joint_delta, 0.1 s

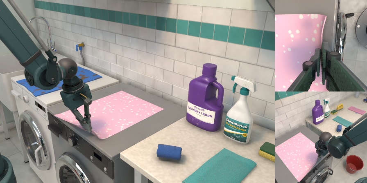R joints -3 3 152 -1 77 -87, 492 19 894, 23 0 -97, -97 0 -22, 1. Torso joints 132. Camera -26 -863 1512, 63 66 -41, 73 -69 0

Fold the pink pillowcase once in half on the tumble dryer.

R491475468498507510499
